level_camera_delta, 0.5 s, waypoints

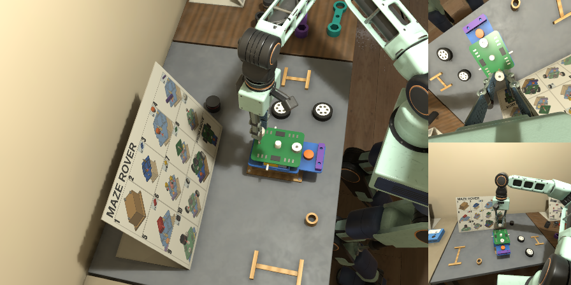R 32 974 635, 0 100 0, -45 0 -89, 24. Base. Camera 1140, -7 85 52, 100 8 0

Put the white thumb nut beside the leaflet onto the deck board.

R499508500500495500496 B500500500
